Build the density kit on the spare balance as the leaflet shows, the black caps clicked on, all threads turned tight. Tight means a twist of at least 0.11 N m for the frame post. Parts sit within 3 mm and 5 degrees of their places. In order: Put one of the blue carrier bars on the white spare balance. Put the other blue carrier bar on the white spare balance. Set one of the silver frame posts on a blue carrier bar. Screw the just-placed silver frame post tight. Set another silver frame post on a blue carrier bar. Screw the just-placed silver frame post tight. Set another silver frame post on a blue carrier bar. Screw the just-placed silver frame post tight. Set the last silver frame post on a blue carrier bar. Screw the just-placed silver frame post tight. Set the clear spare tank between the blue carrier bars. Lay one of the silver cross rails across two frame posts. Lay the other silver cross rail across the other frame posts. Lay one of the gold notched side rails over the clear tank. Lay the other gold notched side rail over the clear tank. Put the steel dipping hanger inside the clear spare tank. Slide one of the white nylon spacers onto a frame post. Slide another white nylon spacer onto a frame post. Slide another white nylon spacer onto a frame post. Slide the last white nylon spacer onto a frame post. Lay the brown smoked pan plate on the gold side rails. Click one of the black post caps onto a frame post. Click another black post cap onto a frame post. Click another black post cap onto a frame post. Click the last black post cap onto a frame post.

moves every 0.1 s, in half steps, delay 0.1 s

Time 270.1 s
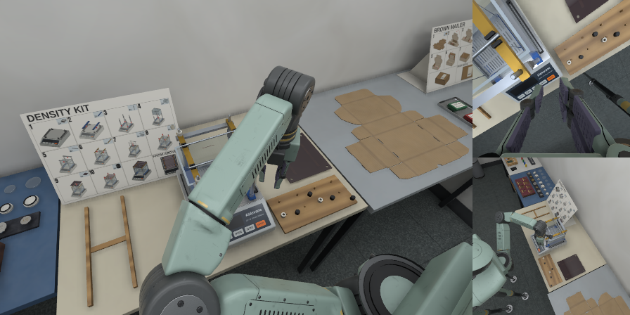C549 R524625339499600500597501476026e482594265

R546606507501554498500e484544526
R545602506501552498500e494524521
R539596503501546498500e491534524
R529584503500536500500e488542527
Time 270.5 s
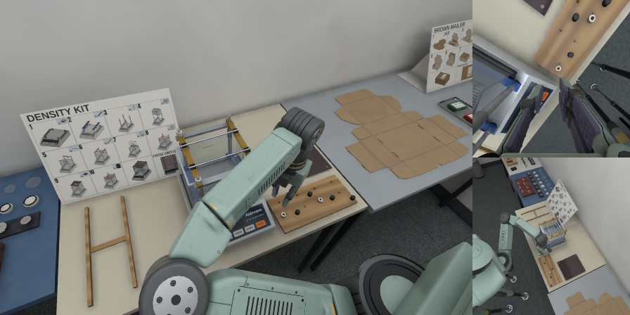C549 R536651340499600500577500436026e478605273

R519566502500524500500e492534519
R510544500501512498500
R504522498
hold
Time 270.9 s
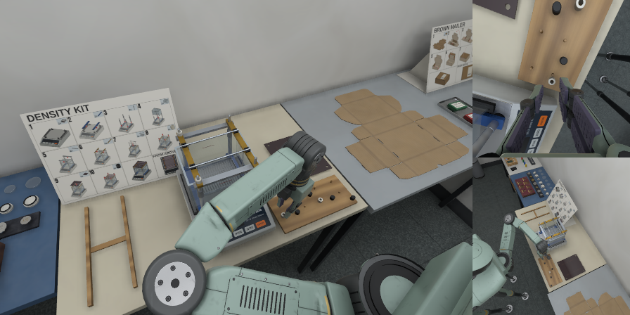C549 R539663340500600500566500425026e476610275

hold
R499500502
hold
R500506500
R500514500
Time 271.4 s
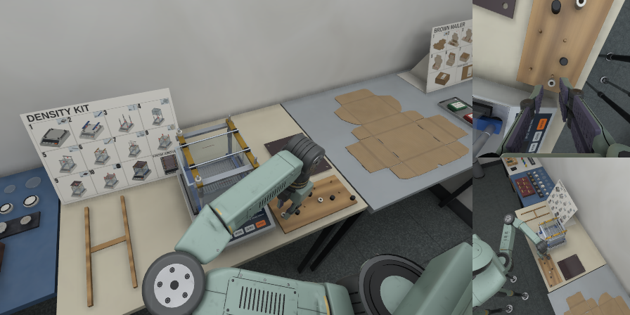C549 R539664340500600500566500425026e476611275

R500524500
R502534501497500500500
R502536501
R499528502
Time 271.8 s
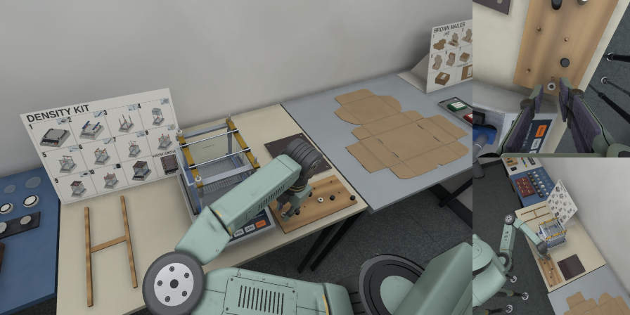C549 R539669340500600500566500425026e476613276

R500516500
hold
R500500500
R499500502502500501474
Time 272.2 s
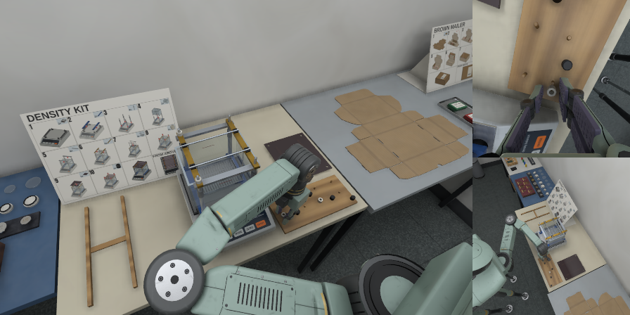C549 R539673340500600499566499425026e476614277

hold
R500500500
hold
hold
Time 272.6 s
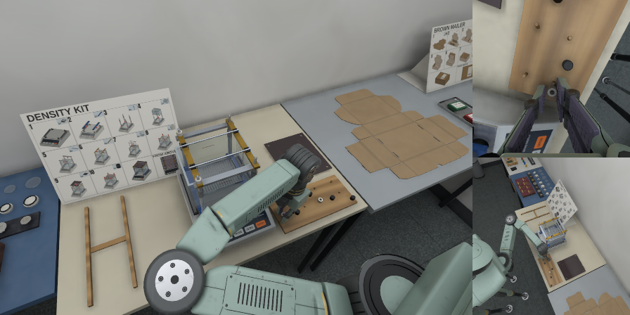C549 R539673341499600500566500425013e476614277

hold
hold
hold
hold
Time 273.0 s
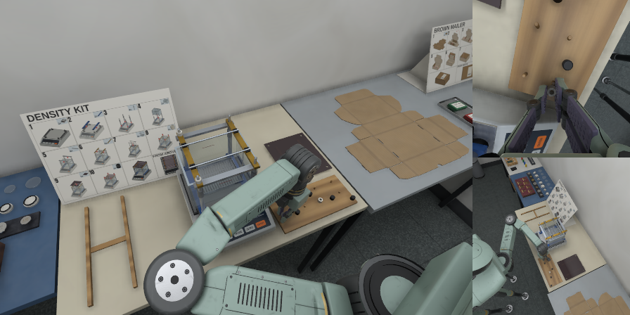C549 R539673340499600500566500425012e476614277

hold
R500486500
R500470500
R497446503
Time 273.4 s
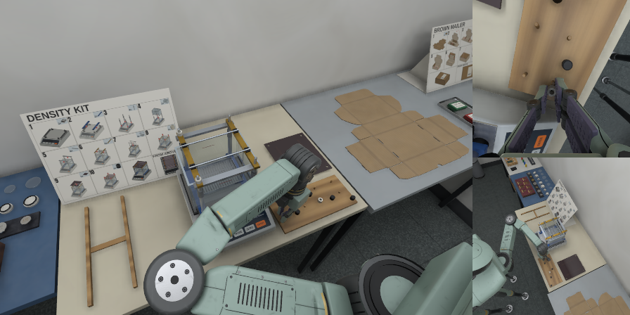C549 R539672340499600500566500425012e476614277

R493422505
R491402508
R487392513498500499500
R487386515
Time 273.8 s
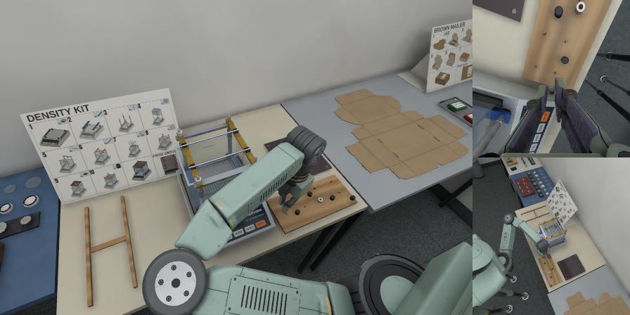C549 R538653342500600500566500425012e478604276

R487382515
R485386516
R479386522
R469394534
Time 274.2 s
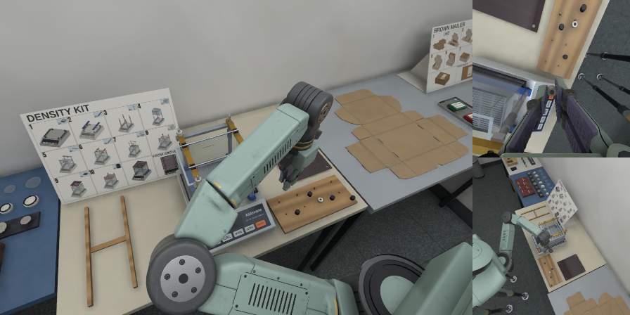C549 R535631345500600500566500425012e481596277

R455410548
R440430564502500501500
R429456577
R423480584
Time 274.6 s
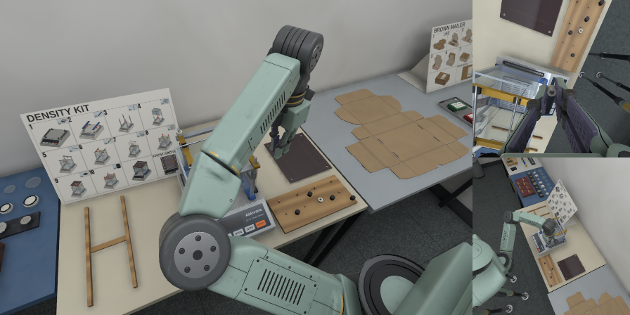C549 R525610355501600500566499425012e486588284

R418494588
R419500586
R419502586
R428504575e524494553
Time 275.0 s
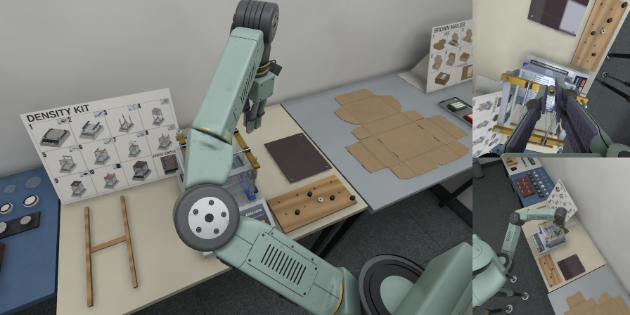C549 R506607375501600499566499425012e490588299

R437506565e524494546
R459508544e516498534
R478512523
R488508511
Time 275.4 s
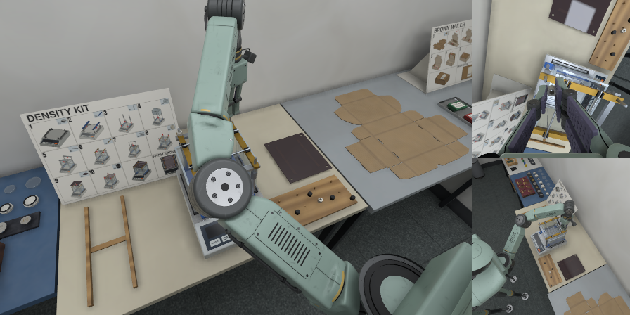C549 R496608387501600500566499425012e494588306

R496504505
hold
hold
hold
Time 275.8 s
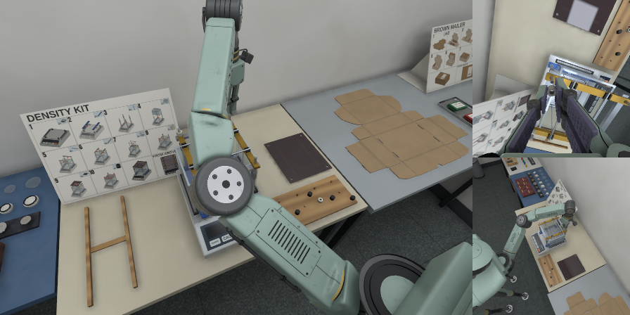C549 R494609388500600500566500425012e494588307

R503502503
R506504505
R508506506
R508506506
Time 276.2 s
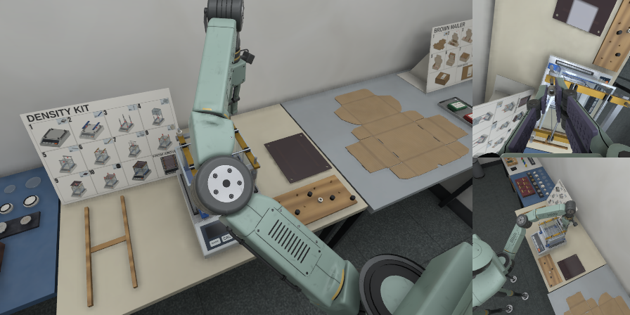C549 R496610389500600500566500425012e494588308

R505506504
R502506501
R500504500
R500504500
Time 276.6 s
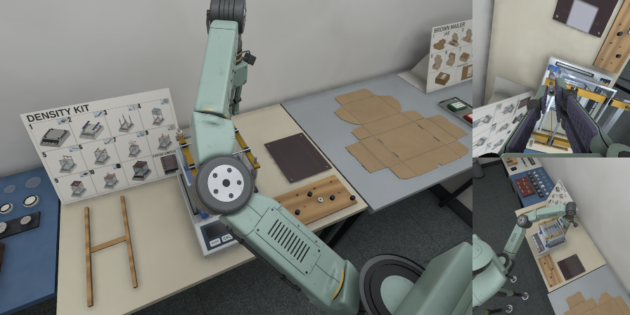C549 R496611390500600500566500425012e494589308

R500506500
R500510500
R500510500
R500510500
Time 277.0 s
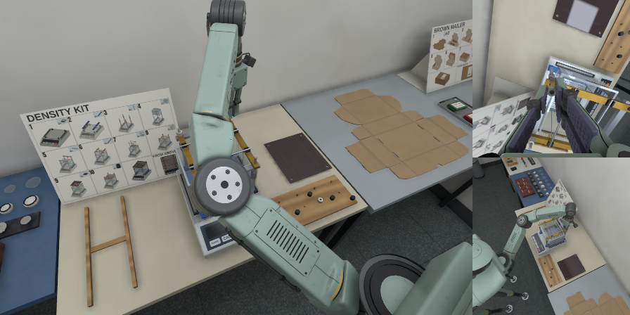C549 R496613390500600500566500425012e493590308

R500510500
R500510500
R500508500
R500508500
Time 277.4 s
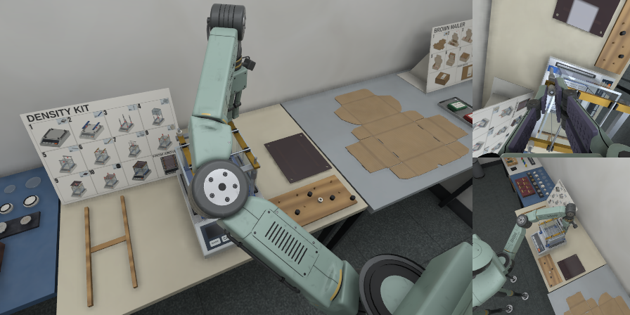C549 R496615390500600500566500425012e492591307

R500510500
R500510500
R500508500
R500506500
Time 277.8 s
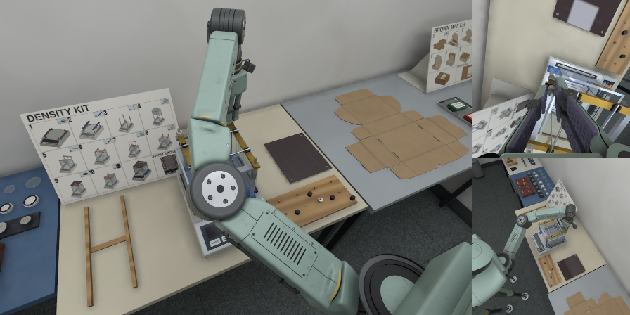C549 R496617390500600500566500425012e492592307

R500506500
hold
R500502500
R500502500
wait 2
R500502500498500499514
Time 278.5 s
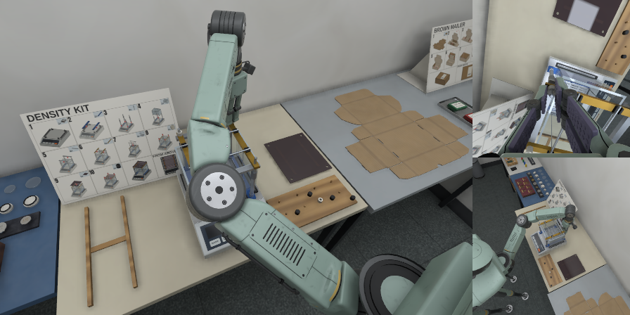C549 R496618390500600500566500425012e491592307

hold
hold
hold
hold
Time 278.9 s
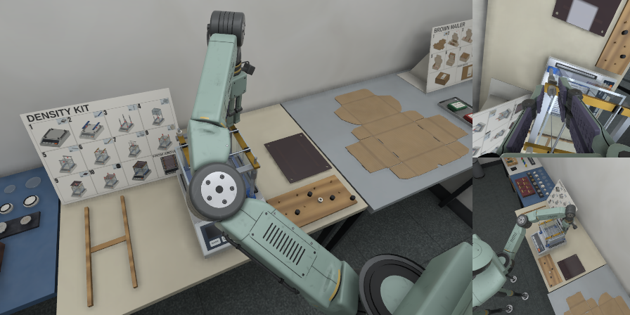C549 R496618390500600500566499425026e492592307

hold
R500494500
R500480500
R503468500
R507460498502498501500
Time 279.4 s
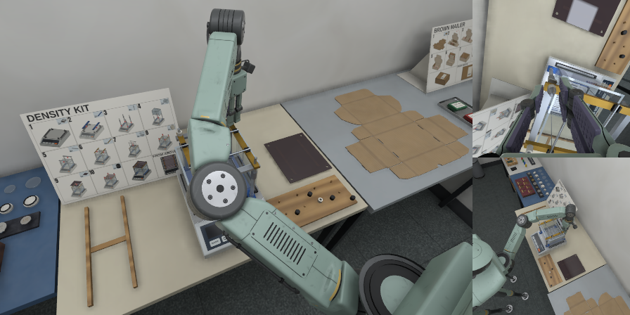C549 R496615389500600500566499425026e493590308

R522464489
R547478477500498500500
R573500464
R591520458500496500500
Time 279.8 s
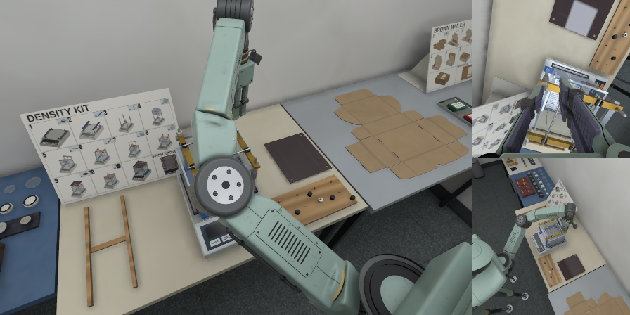C549 R502609387500600500567500426026e494588306

R599538455
R596550455498496499500
R592562457
R592572457500496497500
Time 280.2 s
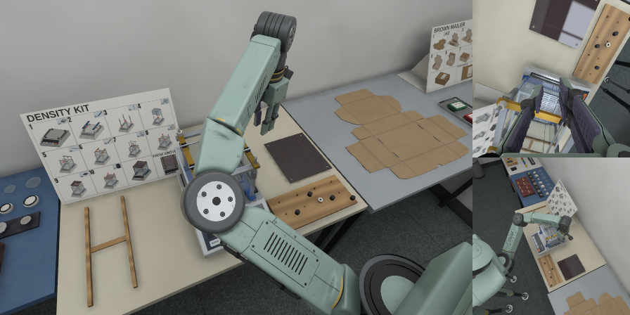C549 R522616378499600501569501428026e490588300

R587574460500496497500
R588576459
R586574462498496499500
R586576462
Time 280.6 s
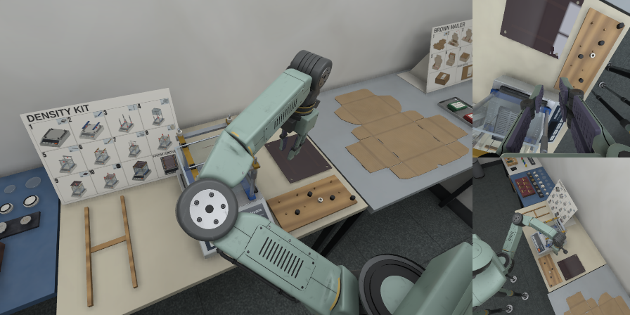C549 R542632368499600501571501429026e488592299

R585578459500496497500e503520528
R585576459e502544545
R580576462500498497500e507544552
R568572471498498499500e513524544
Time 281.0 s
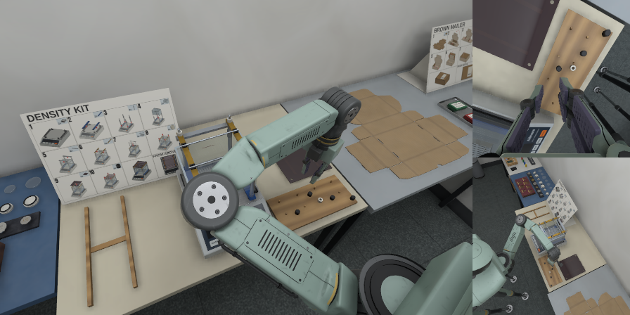C549 R563651358500600500573501431026e490599308

R549560478498498499500e512516533
R526546488
R508526496
R503512500
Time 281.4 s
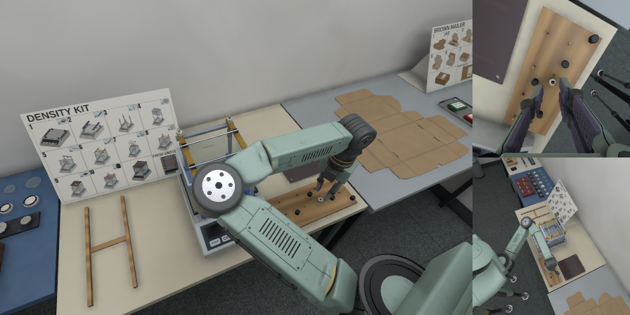C549 R572663355500600500574500432026e491601314

hold
hold
R498508499
R498518499
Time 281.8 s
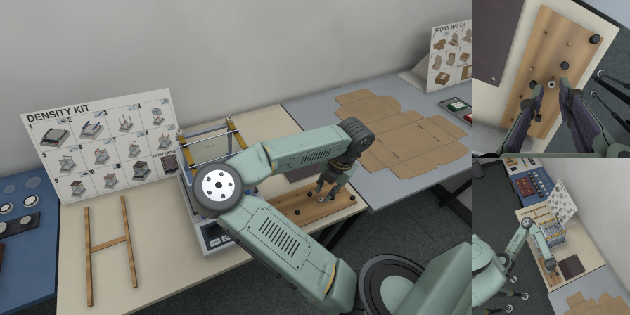C549 R572665354500600500574500432026e491602314

R498530499
R498536499
R500532497
R500520500
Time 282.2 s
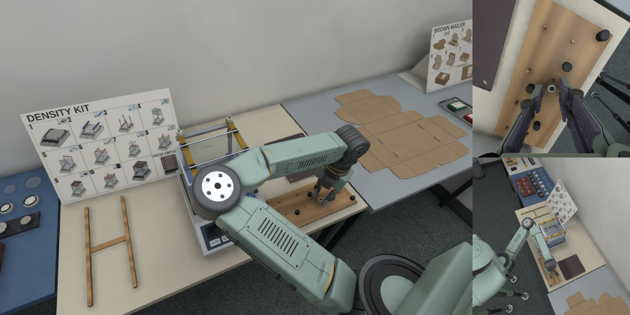C549 R572671354500600500574500432026e491604314

R500510500
hold
hold
R500500500502500501474
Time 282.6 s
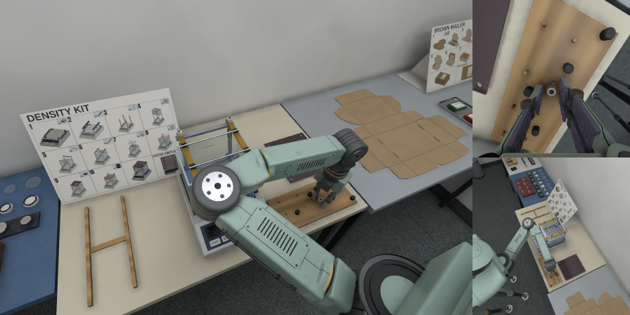C549 R572673354500600500574500432026e491605315

hold
hold
hold
hold
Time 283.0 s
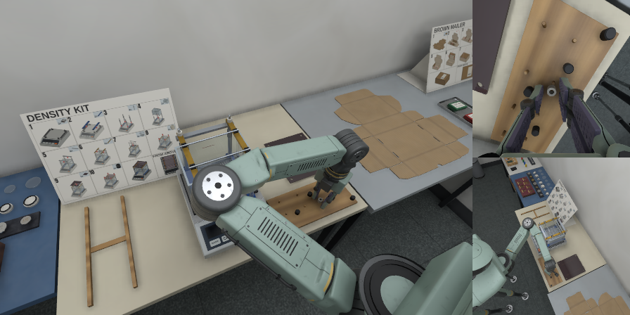C549 R572673354500600500574501432026e491605315

hold
hold
hold
hold
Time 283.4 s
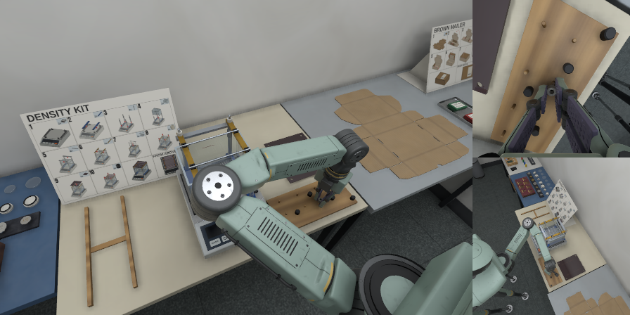C549 R572673354500600500574501432012e491605315

hold
hold
hold
R500486500
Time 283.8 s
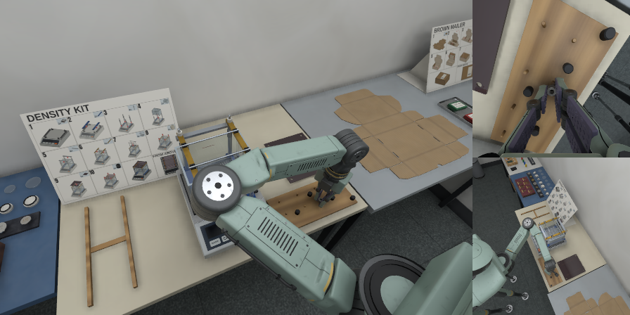C549 R572673354500600500573500432012e491605315

R497468500
R483444499
R467426496
R448414494498498499500
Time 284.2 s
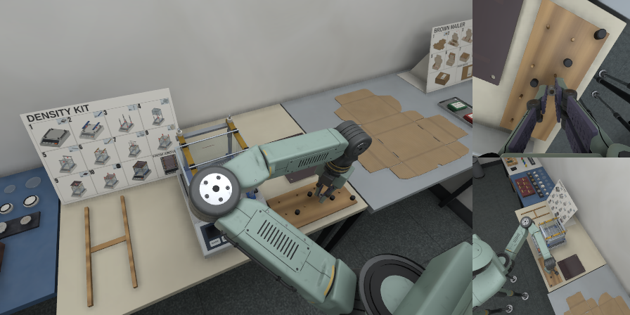C549 R568662354500600501574501432012e489601309

R433406494
R425402493
R425404490
R427406492
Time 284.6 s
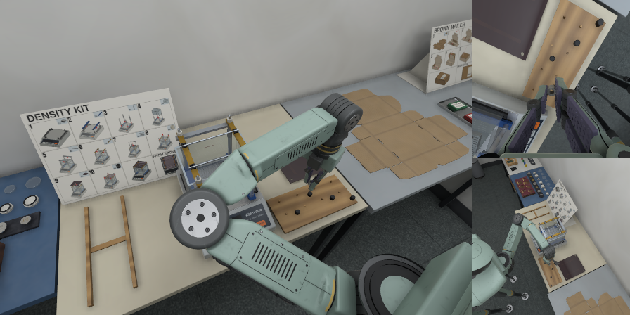C549 R553641352501600501574500433012e484597295

R424404492
R423406493
R420406494
R414414491e506470455
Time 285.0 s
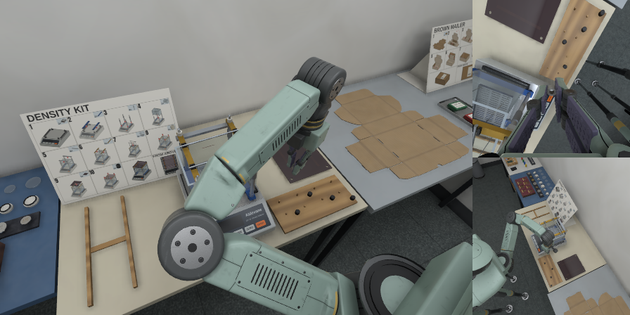C549 R536620350501600500574500433012e483593285

R408424489e508468449
R410448490e502486460
R415474493e498496465
R439496496e496502473
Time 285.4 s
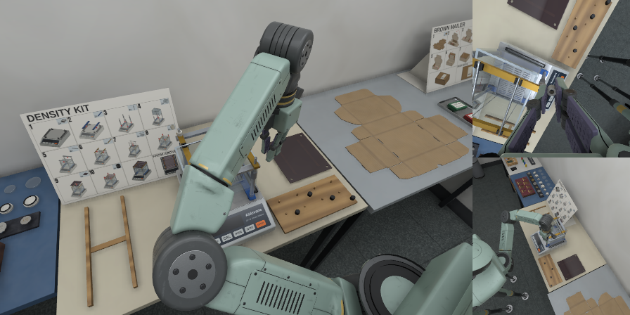C549 R519608348501600500574500433012e484589277

R464508496
R486508499
hold
R500500500
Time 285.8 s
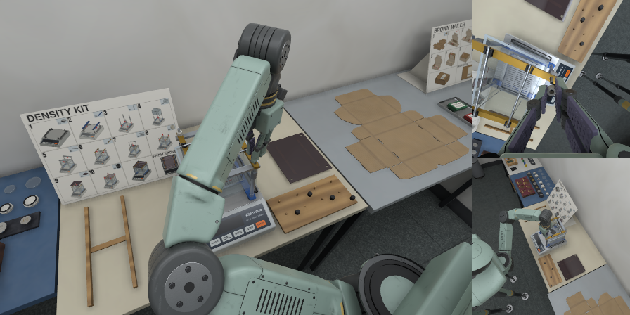C549 R512609348500600500574500433012e483590274

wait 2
R502502504
R503506505
R506506505
R506506505
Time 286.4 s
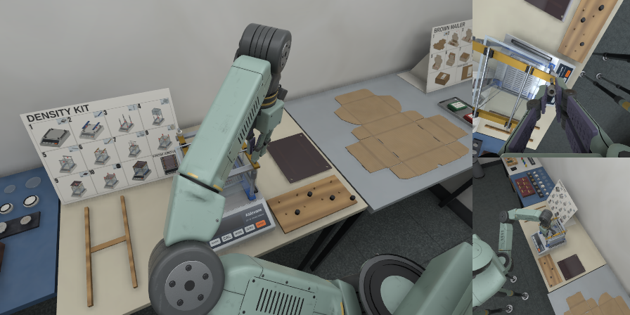C549 R513610348500600500574500433012e483590274

hold
R502504501
R500506500
R500506500
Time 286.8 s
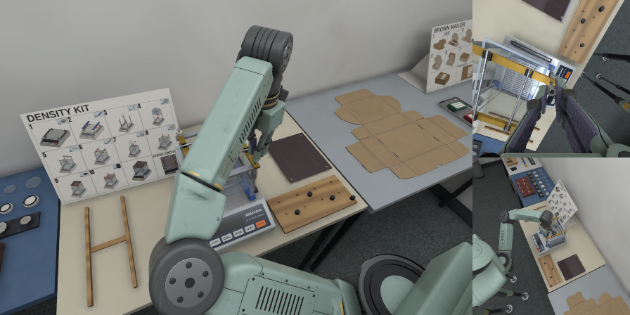C549 R513610349500600500574500433012e483591275

R500506500
R500508500
R500510500
R500512500
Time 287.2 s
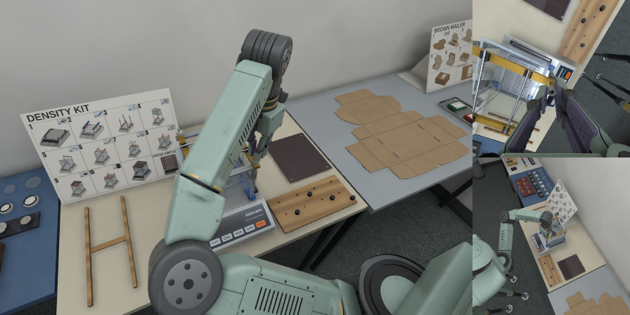C549 R513612349500600500574500433012e483592274

R500510500e501498493
R499510502e505490488
R500508500e506486487
R500508500e504488485
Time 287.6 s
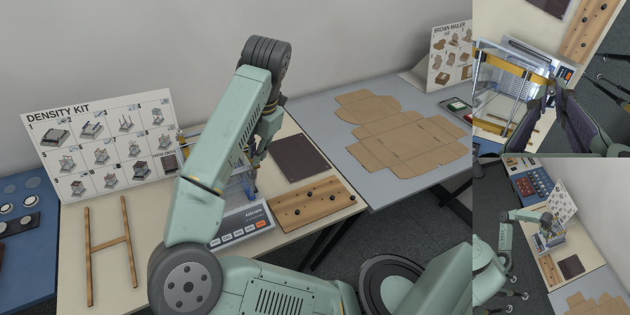C549 R513615349500600500574500433012e483590272

R500510500e503492490
R500510500
R500508500
R500506500
